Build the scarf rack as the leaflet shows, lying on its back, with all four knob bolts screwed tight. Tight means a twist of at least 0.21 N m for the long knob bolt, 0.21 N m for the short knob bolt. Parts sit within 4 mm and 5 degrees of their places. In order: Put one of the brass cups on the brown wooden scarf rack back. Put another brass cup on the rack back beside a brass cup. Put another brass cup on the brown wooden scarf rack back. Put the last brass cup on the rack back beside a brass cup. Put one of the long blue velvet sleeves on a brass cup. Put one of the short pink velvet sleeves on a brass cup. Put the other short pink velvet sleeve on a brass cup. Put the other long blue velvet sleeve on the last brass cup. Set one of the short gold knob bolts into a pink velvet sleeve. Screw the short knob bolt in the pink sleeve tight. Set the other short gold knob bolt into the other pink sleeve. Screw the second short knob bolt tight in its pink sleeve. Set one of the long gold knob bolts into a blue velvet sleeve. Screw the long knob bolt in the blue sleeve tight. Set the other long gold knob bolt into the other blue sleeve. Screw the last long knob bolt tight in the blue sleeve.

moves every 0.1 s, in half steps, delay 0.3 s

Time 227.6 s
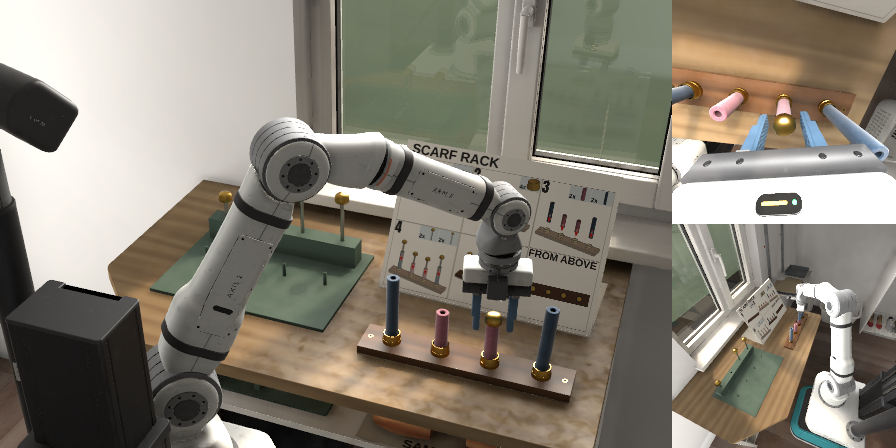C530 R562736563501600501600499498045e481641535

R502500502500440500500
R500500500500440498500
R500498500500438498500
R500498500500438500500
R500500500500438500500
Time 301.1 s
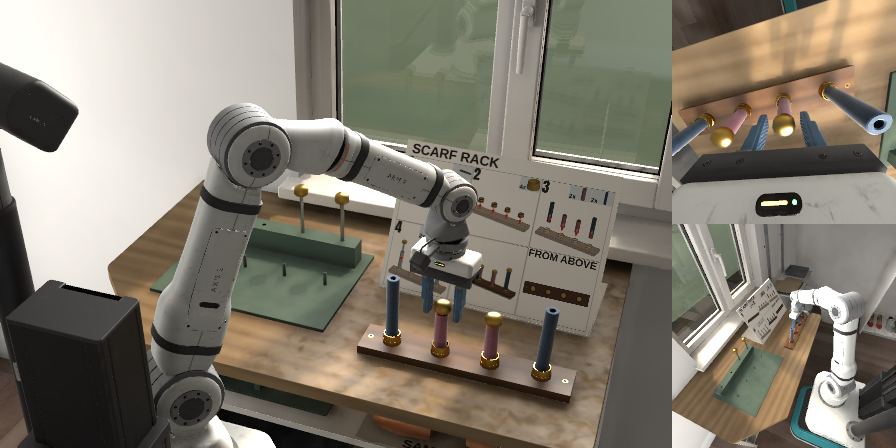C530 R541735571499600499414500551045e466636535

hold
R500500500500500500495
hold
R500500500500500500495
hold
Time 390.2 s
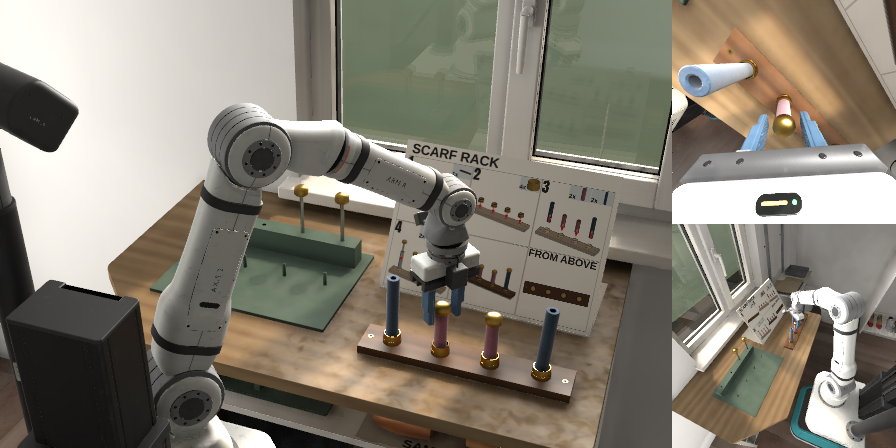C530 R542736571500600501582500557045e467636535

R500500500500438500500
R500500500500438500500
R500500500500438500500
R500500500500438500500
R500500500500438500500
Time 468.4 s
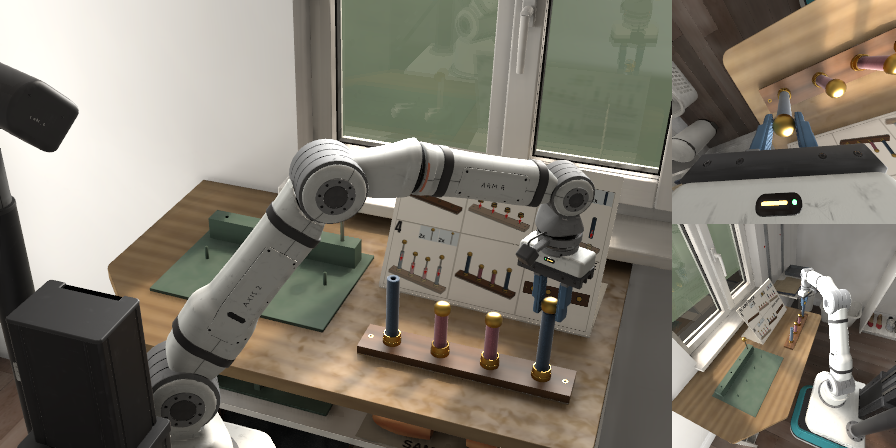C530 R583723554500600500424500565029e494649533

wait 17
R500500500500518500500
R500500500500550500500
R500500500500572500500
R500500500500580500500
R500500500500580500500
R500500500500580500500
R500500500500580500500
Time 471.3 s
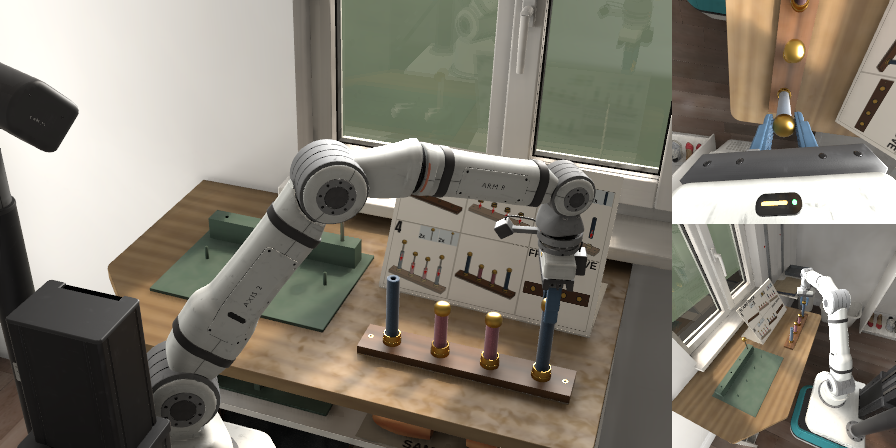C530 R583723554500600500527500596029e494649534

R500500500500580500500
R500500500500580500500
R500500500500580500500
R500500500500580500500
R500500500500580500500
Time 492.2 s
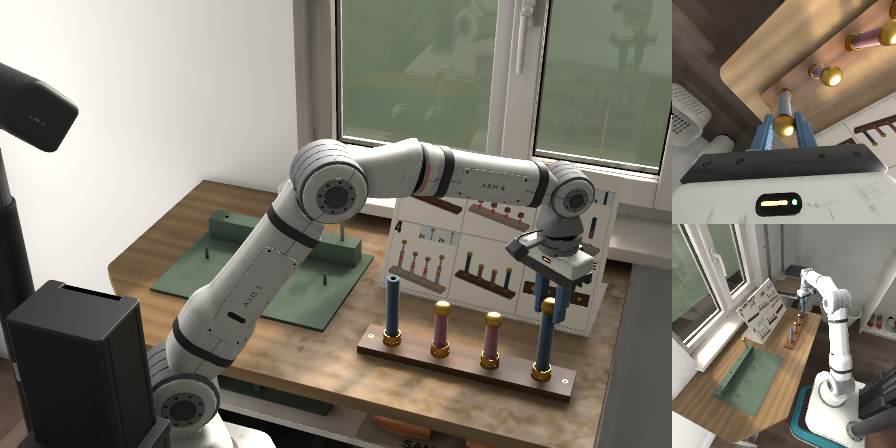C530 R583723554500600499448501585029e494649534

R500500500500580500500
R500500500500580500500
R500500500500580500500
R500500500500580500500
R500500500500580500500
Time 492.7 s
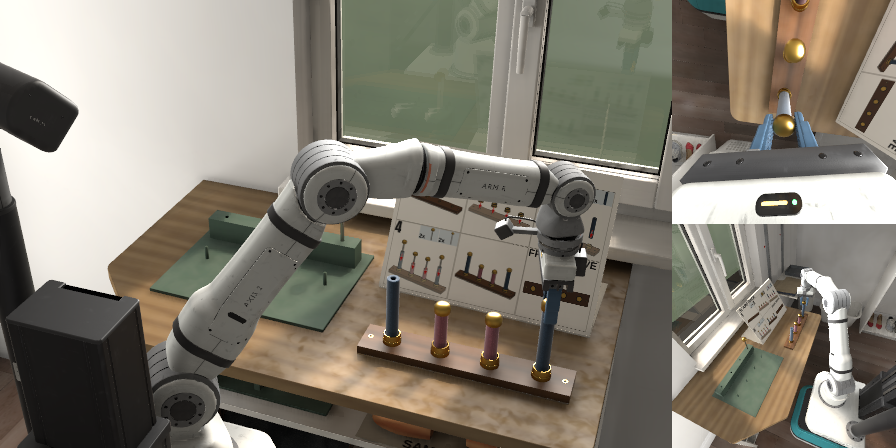C530 R583723554500600499520501598029e494649534

R500500500500580500500
R500500500500580500500
R500500500500580500500
R500500500500580500500
R500500500500580500500
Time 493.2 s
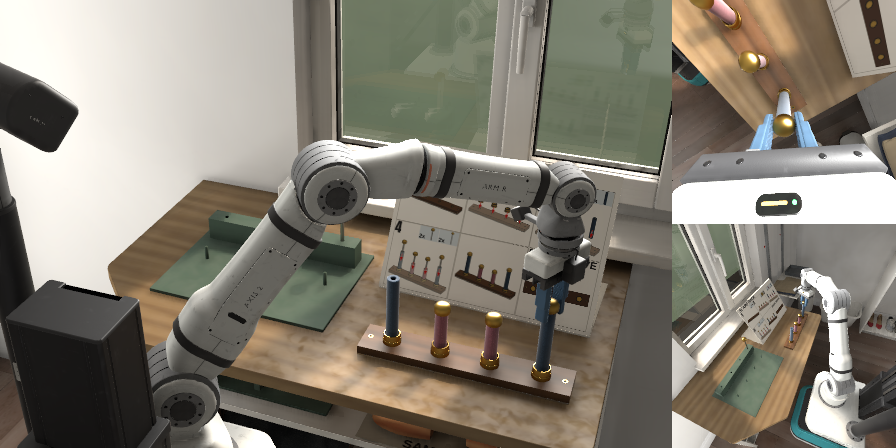C530 R583723554499600500585501552029e494650534

R500500500500578500500
R500500500500578500500
R500500500500580500500
R500500500500580500500
R500500500500562500500
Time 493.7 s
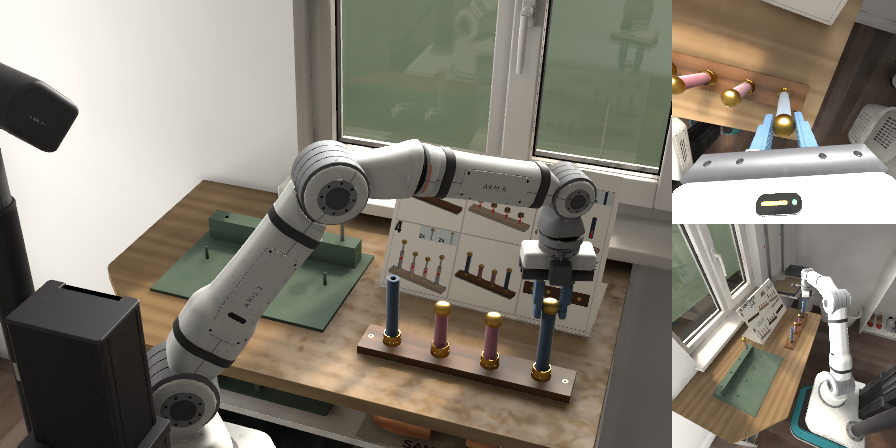C530 R583723554499600500599501488029e494650533

R500500500500530500500
R500500500500508500500
hold
hold
R500500500500500500516
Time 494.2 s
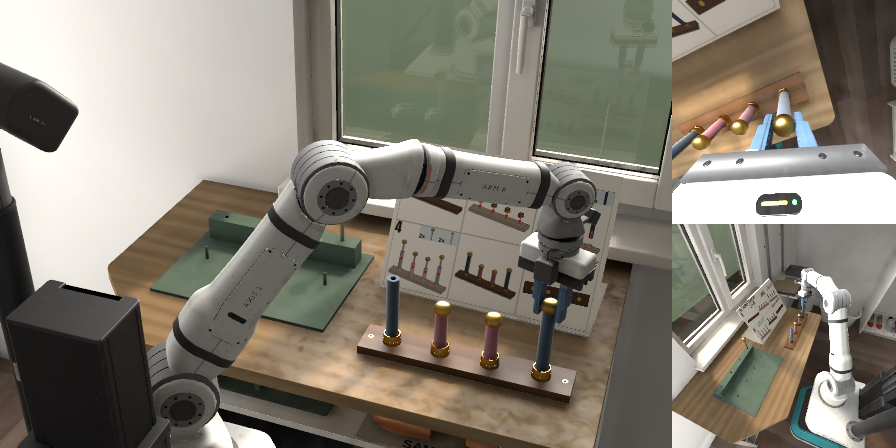C530 R583723554500600501576501435029e494650533

hold
hold
hold
hold
hold
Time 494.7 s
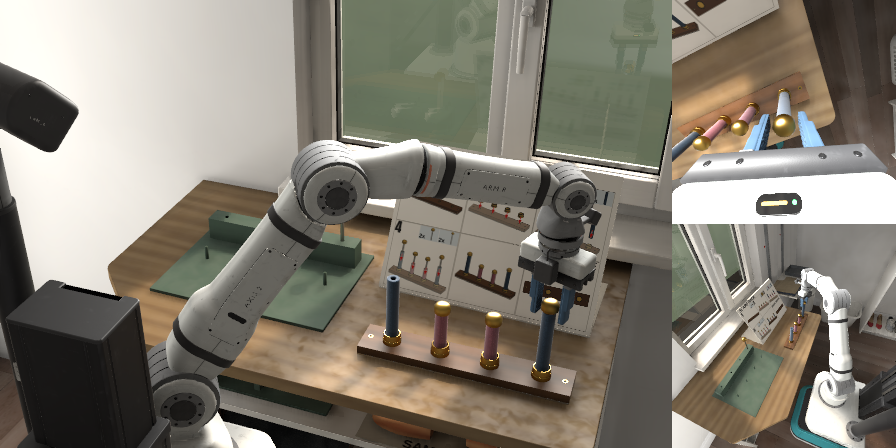C530 R583723554500600501576501435045e494650533

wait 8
R500498500500488500500
R500498500498472498500
R500500500498440498500
R500500500500410500500
R500500500500394500500
R500500500500392500500
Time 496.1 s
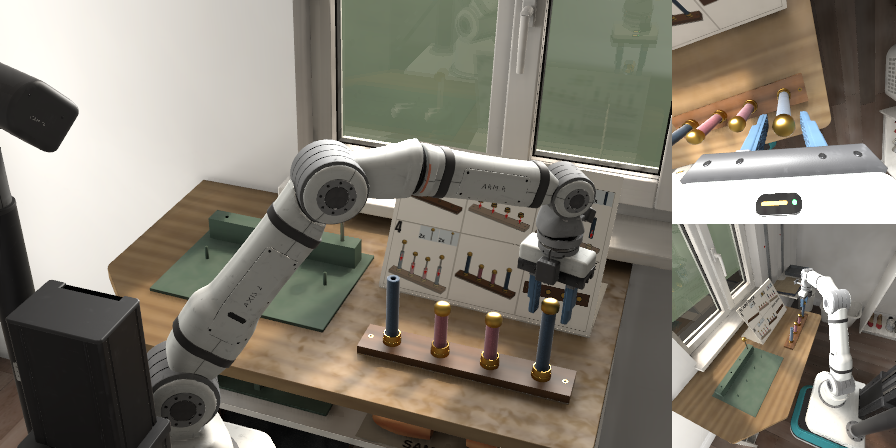C530 R583723554501600500589499455045e494649533

R500498500500392500500
R500500500500392502500
R500500500500392502500
R500500500500394500500
R500500498500394500500
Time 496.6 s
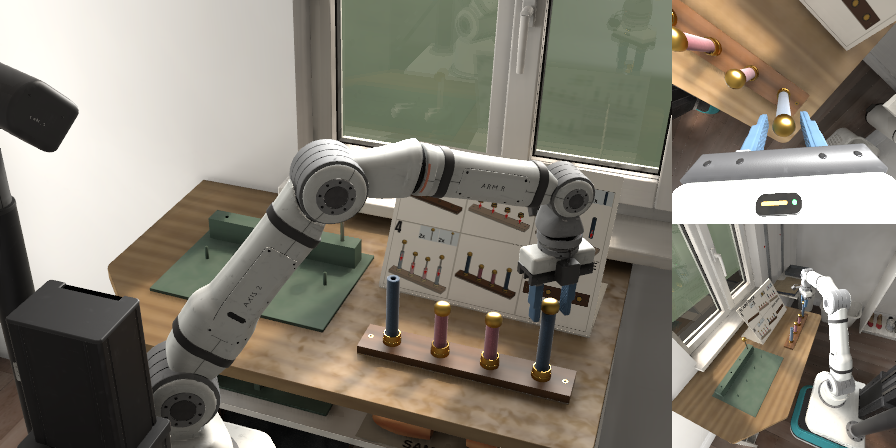C530 R583723554500600500591500541045e494649533

R500498500500392500500
R500500500500392500500
R500500500500392500500
R500500500500392500500
R500500500500394500500
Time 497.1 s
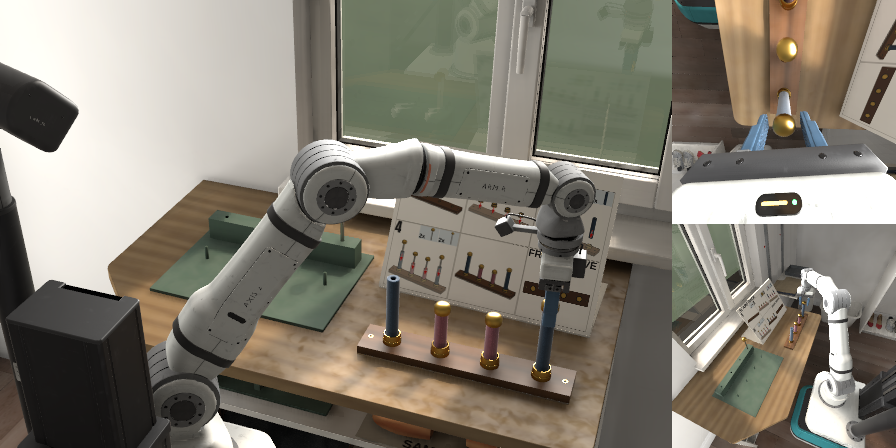C530 R583723554500600500514500599045e494649533

R498500500500394500500
R498500500500392500500
R500500500500392500500
R502500500500392500500
R500500500500392500500
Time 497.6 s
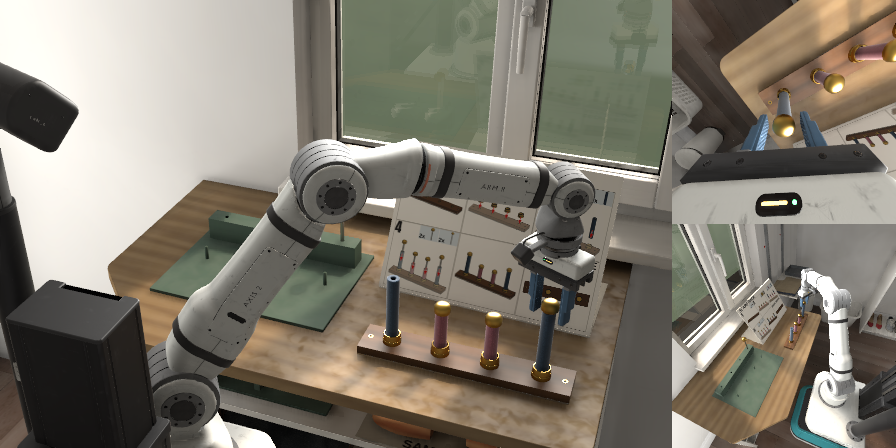C530 R583723554500600500418500557045e494649533

R500500500500392500500
R500500500500394500500
R500500500500394500500
R500498500500392500500
R500498500500392500500
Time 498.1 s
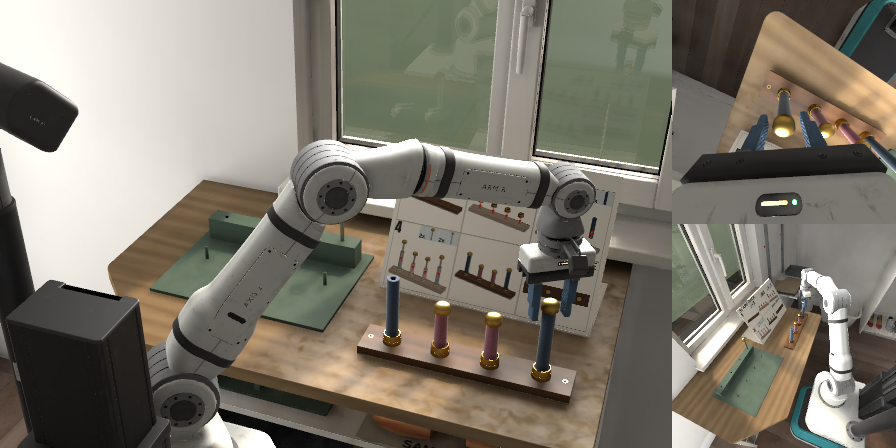C530 R583723554500600500408500461045e494649533

R500500500500392500500
R500500500500400500500
R500500500500438498500
R500500500500478498500
R500498500500496500500
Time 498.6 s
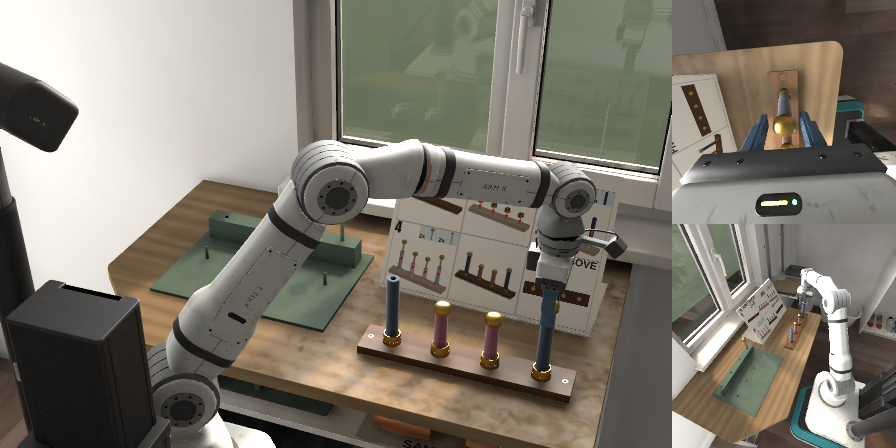C530 R583723554500600500473500404045e494650533

hold
R500500500
hold
hold
R500500500500500500495
hold
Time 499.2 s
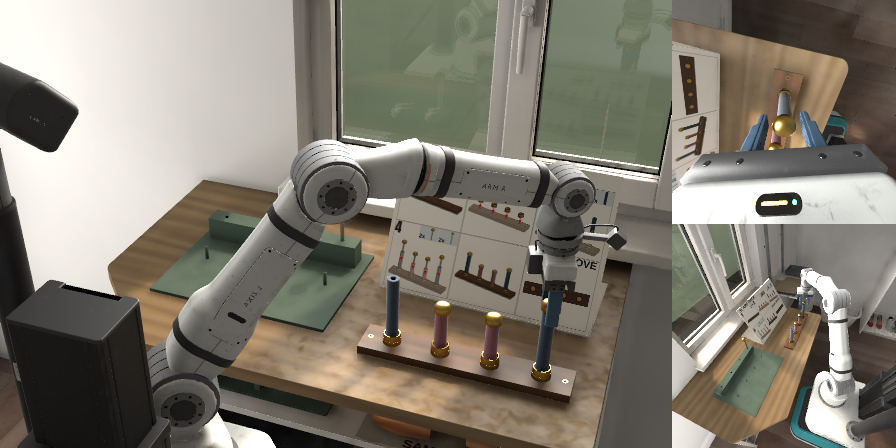C530 R583723554500600500491500400045e494649533

R498500500
R498500500500500500495
hold
R500500500500500500495
hold
R500500500500500500495
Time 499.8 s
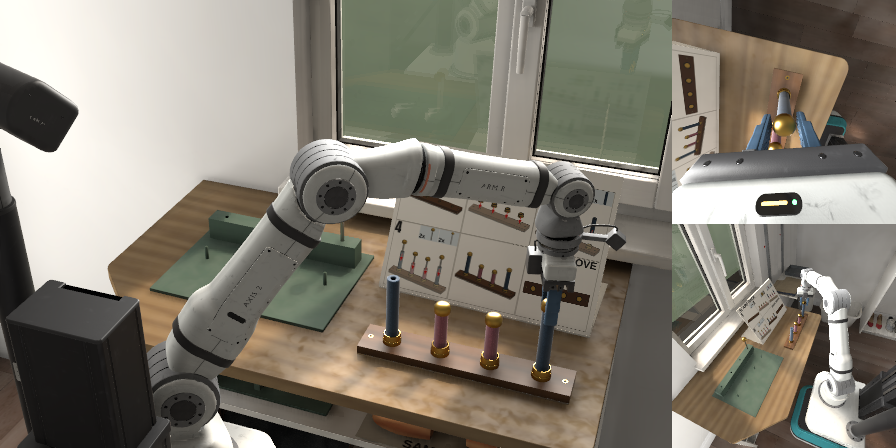C530 R583723554500600500492500400035e494649533

hold
R500500500500500500495
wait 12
R500502500
hold
hold
R500502500500516500500
R500502500500532500500
R500502500500538500500
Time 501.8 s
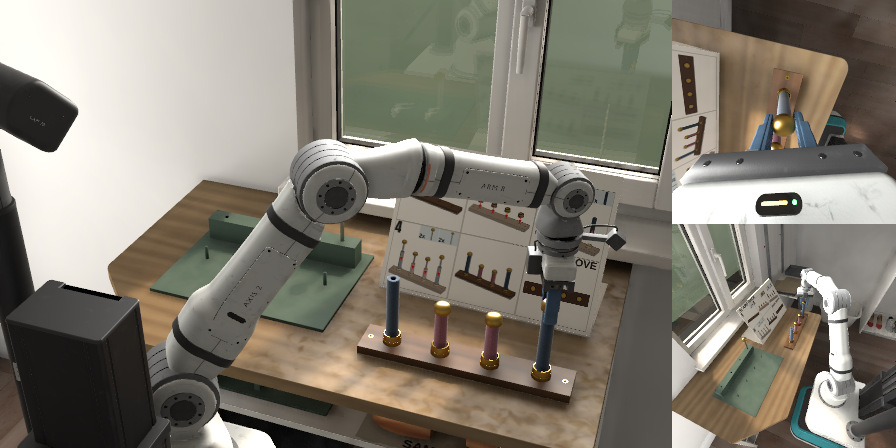C530 R583723554500600500492500400029e494649533

R500502500500538500500
R500502500500538500500
R500502500500538500500
R500502500500538500500
R500502500500538500500
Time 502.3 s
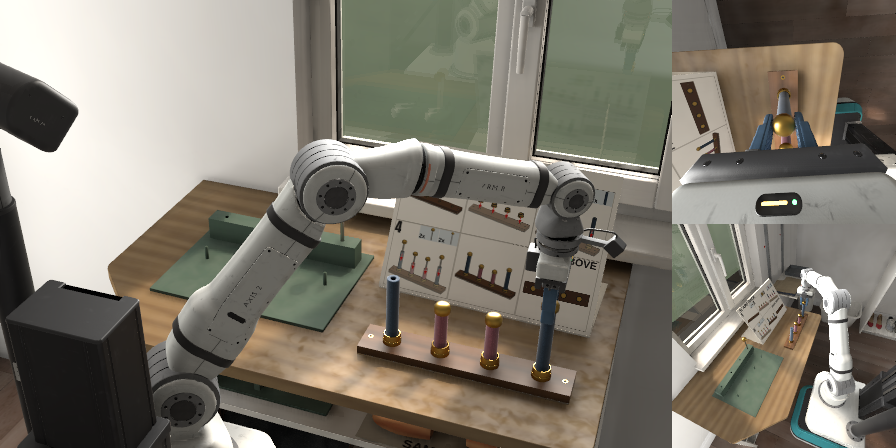C530 R583723554500600500464500407029e494649533

R500502500500538500500
R500502500500538500500
R500502498500536500500
R500502498500536500500
R500502498500538500500
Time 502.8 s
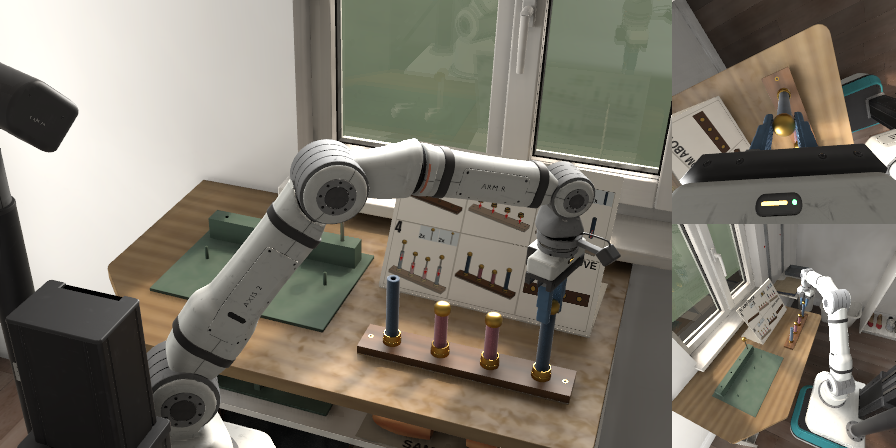C530 R583723554500600500431500428029e494649534

R500502498500538500500
R500502498500538500500
R500500498500538500500
R500500498500538500500
R500500498500538500500
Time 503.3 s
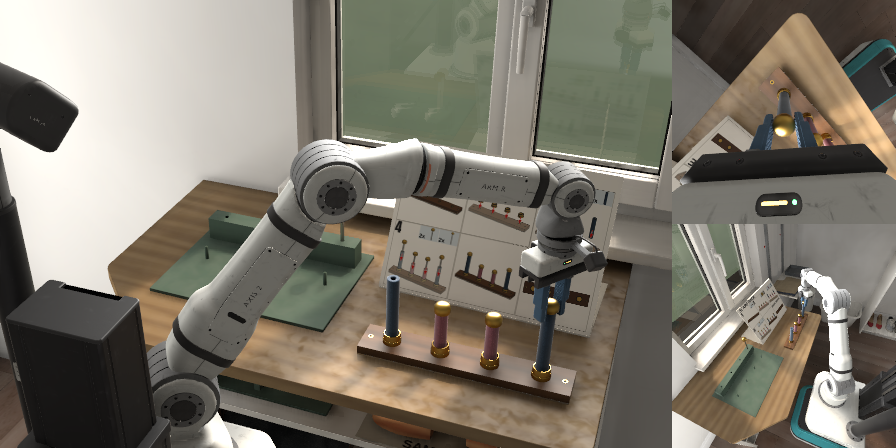C530 R583723554500600500412500452029e494649533

R500500498500538500500
R500500498500538500500
R500500498500538500500
R500500498500536500500
R500500498500536500500
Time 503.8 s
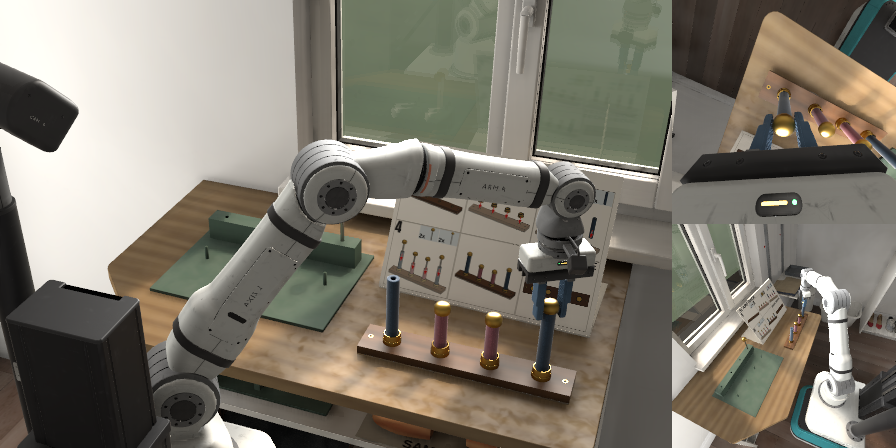C530 R583723554500600500401500489029e494649533

R500500498500538500500
R500500498500538500500
R498500498500538500500
R498500498500538500500
R498500498500538500500
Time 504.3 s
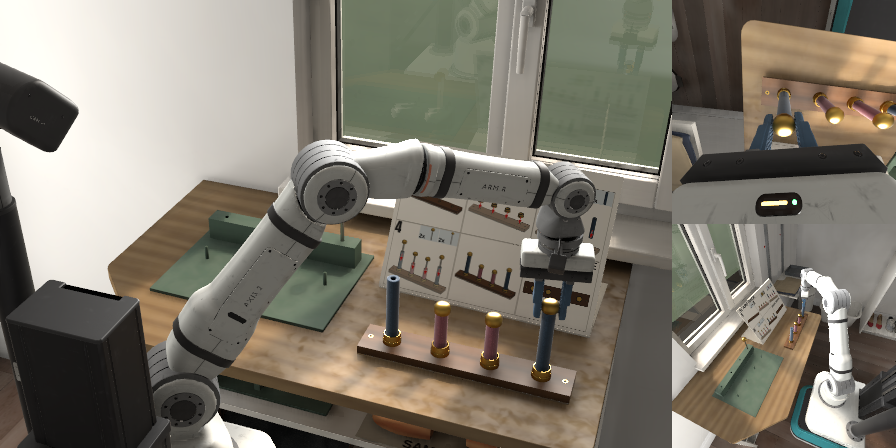C530 R583724554500600500402500520029e494649533

R498500498500536500500
R498500498500536500500
R498500498500538500500
R498500498500538500500
R498500498500538500500
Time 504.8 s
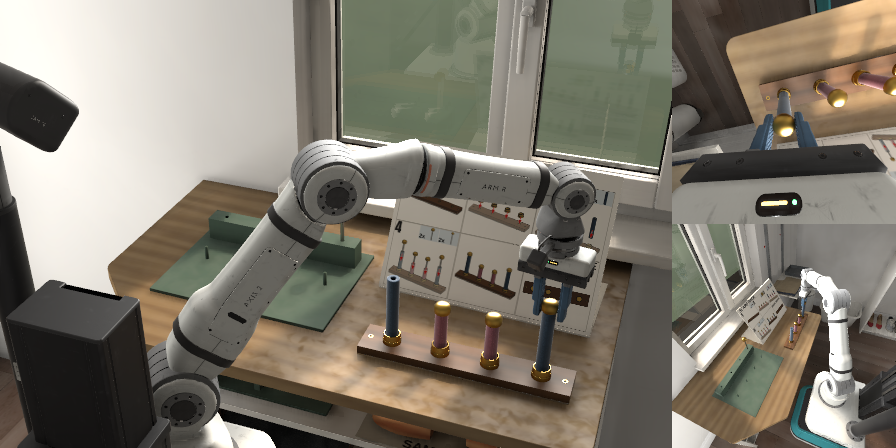C530 R583724554500600500414500552029e494649533

R498500498500538500500
R498500498500536500500
R498500498500536500500
R498500498500538500500
R498500498500538500500
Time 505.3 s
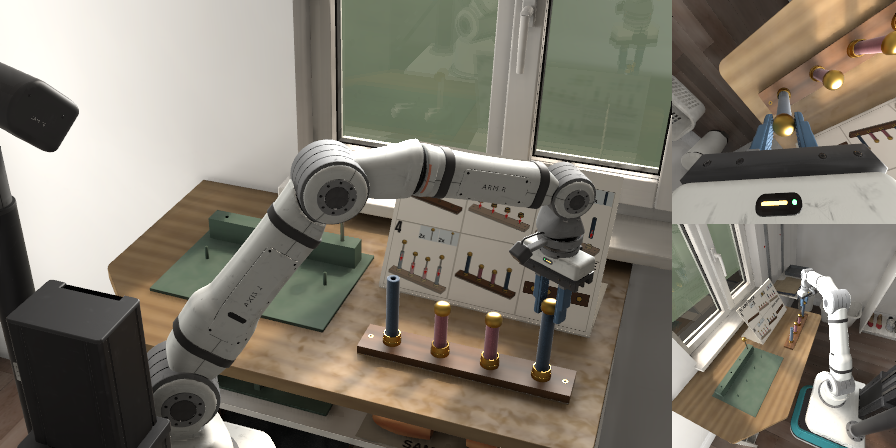C530 R583724554500600500440500580029e494649533

R498500498500538500500
R498500498500534500500
R498498498500522500500
hold
hold
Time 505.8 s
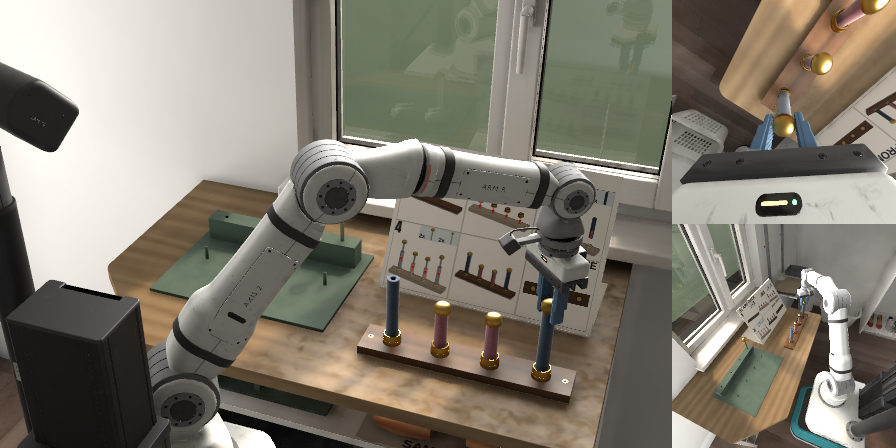C530 R583724554500600500468500595029e494649533

R498500500500516500500
R498500500500530500500
R498500500500536502500
R496500500500538502500
R498500500500538500500
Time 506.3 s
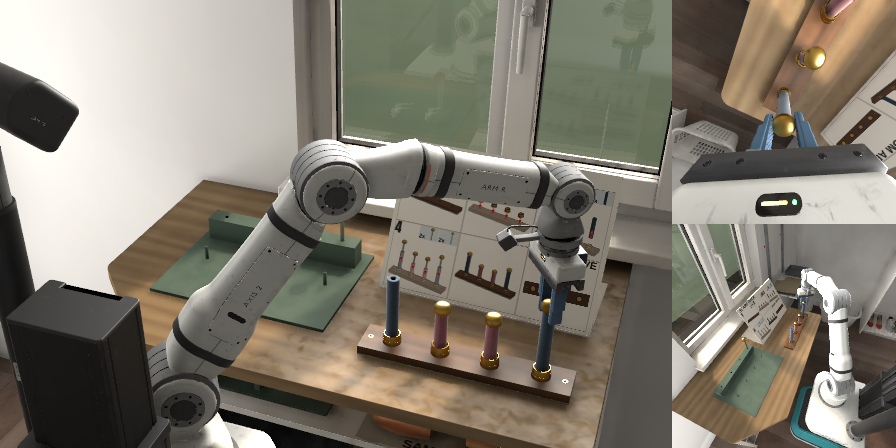C530 R583724554500600500485500599029e494649533

R498500500500536500500
R498500500500536500500
R498500500500538500500
R498500500500538500500
R498500500500536500500
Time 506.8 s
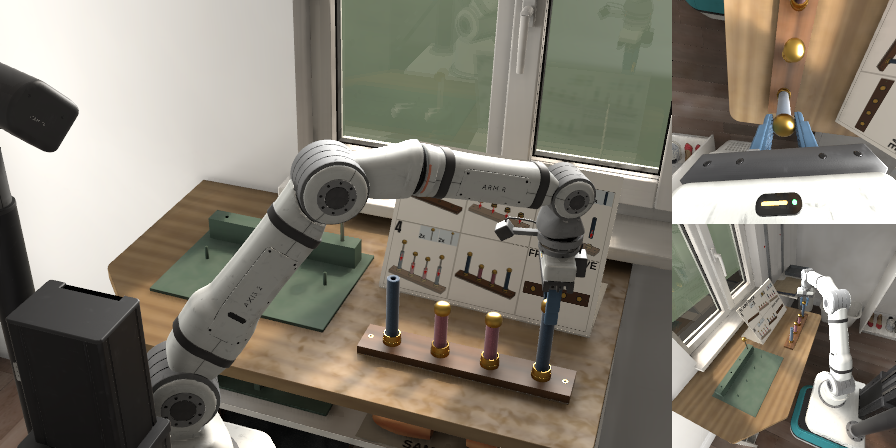C530 R584724554500600500516500599029e494649533

R498500500500536500500
R498500500500538500500
R498500500500538500500
R498500500500536500500
R498500500500536500500
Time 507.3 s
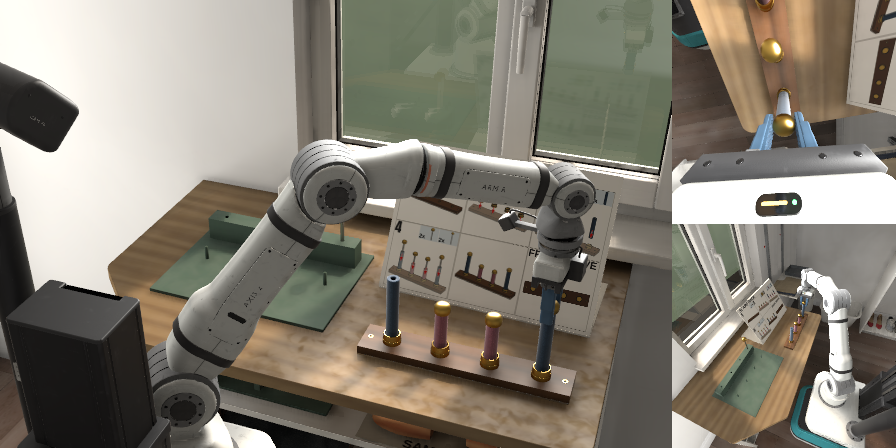C530 R584724554500600500552500585029e494649533

R498498500500538500500
R498498500500538500500
R498498500500538500500
R498498500500538500500
R498498502500536500500
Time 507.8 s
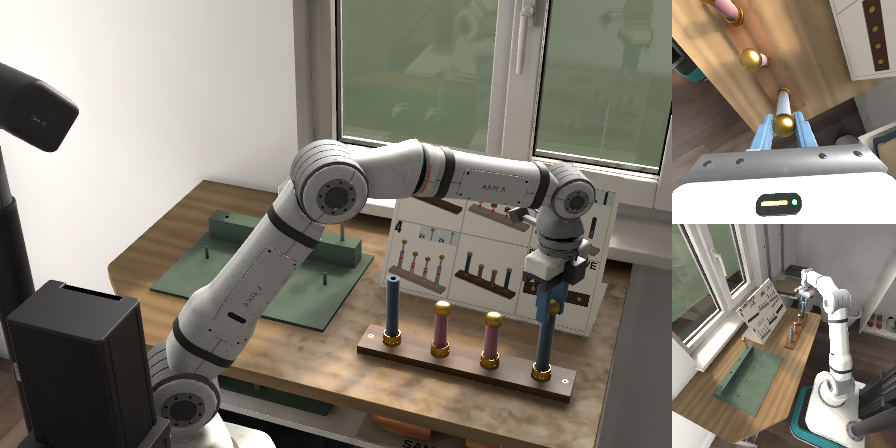C530 R584724554500600500576500565029e494649533

R498498502500536500500
R498498502500536500500
R498498502500538500500
R498498502500538500500
R500498502500536500500
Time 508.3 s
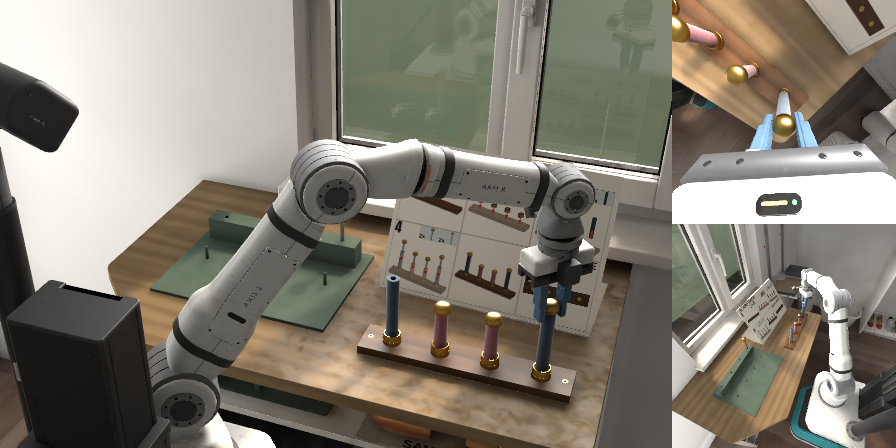C530 R583724554500600500595500532029e494649533

R500498502500536500500
R498498502500538500500
R498498502500538500500
R498498502500536500500
R498498502500536500500
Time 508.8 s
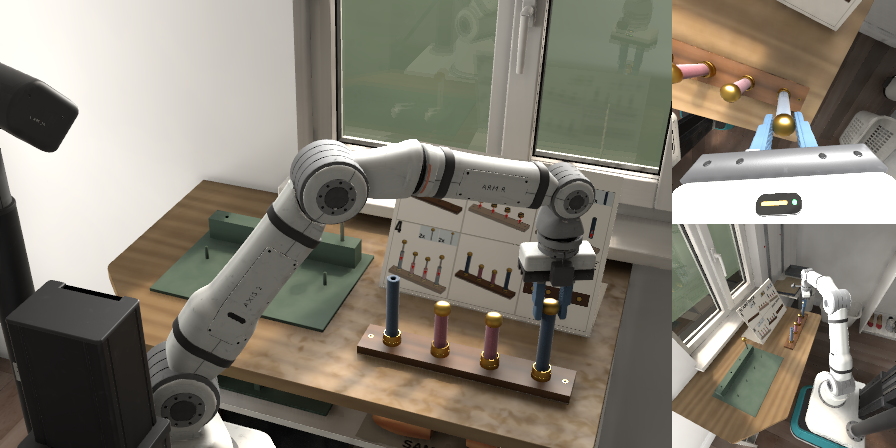C530 R583724554500600500600500501029e494649533

R498498502500538500500
R498498502500538500500
R500498502500536500500
R500500502500536500500
R500500502500538500500
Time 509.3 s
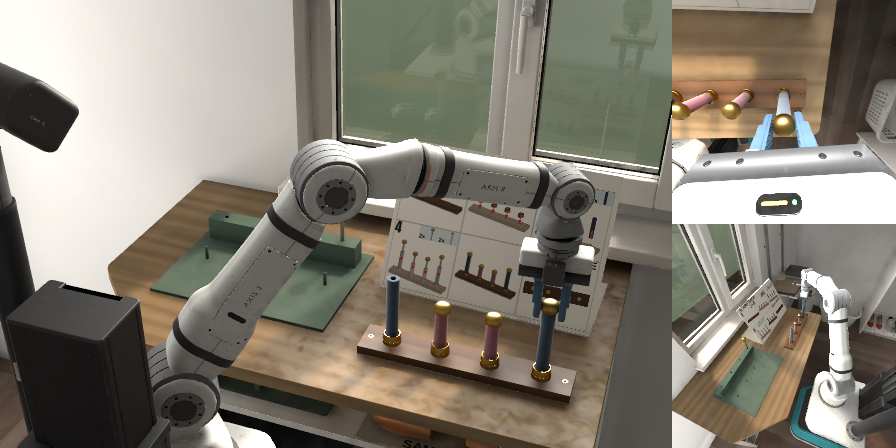C530 R583724554500600500594500466029e494649533

R500498502500538500500
R500498500500536500500
R500498500500536500500
R500498500500538500500
R500498500500534500500
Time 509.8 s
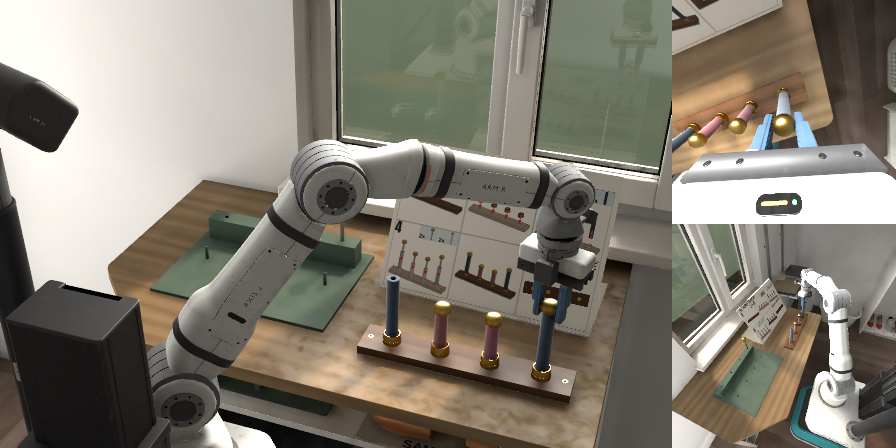C530 R583724554500600500575500434029e494649533

R500498500500520500500
R500498500500508500500
hold
hold
hold
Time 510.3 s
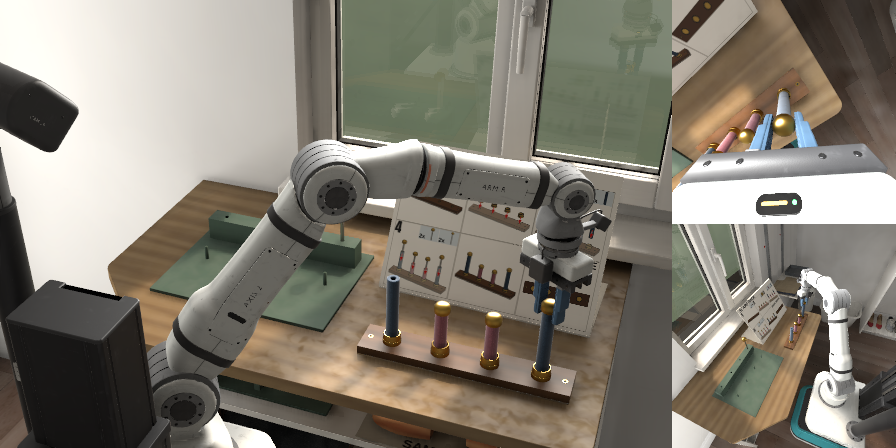C530 R583724554500600500558500418029e494649533

hold
hold
hold
R500496500
hold
hold
R500496500500500500514
R500496500500500500510
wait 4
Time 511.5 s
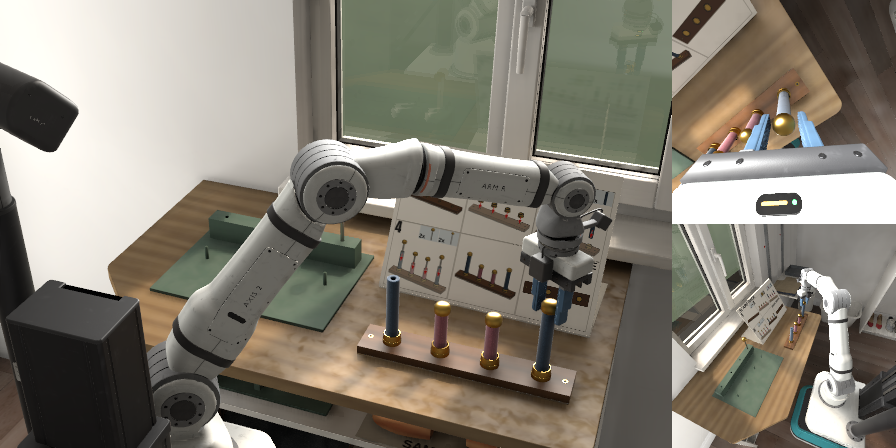C530 R583723554500600500557500418042e494649533

R500502500500476500500
R500502500500436500500
R500500500500408500500
R500498500500398500500
R498498500500396500500
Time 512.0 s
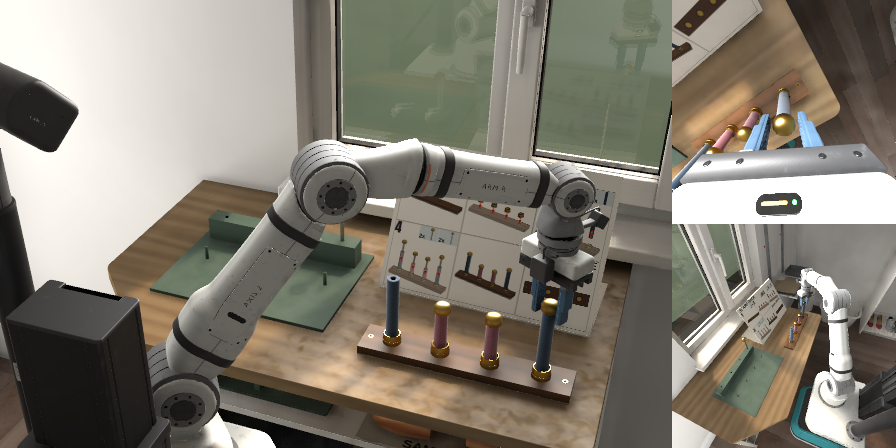C530 R583723554500600500568500426039e494649533

R500500500502396500500
R500500500502396500500
R500500498500396500500
R500498500500398500500
R500498500500398500500
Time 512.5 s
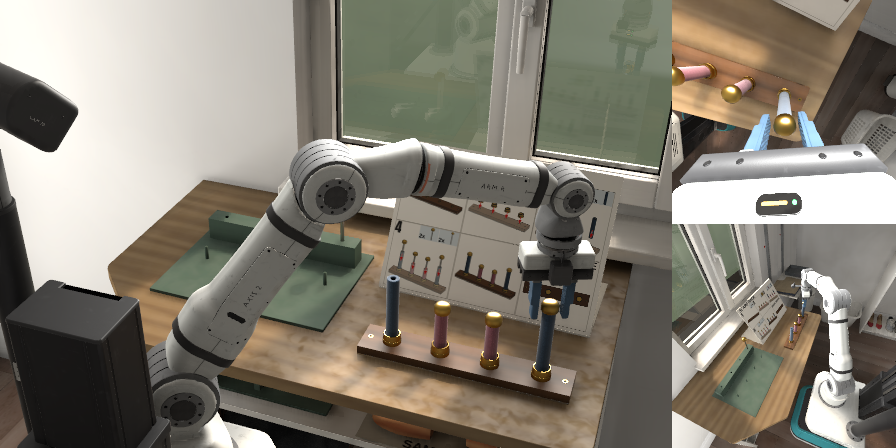C530 R583723554500600501598500522039e494649533

R500500500500396500500
R500500500500396500500
R500500500500396500500
R500500500500396500500
R500500500500398500500
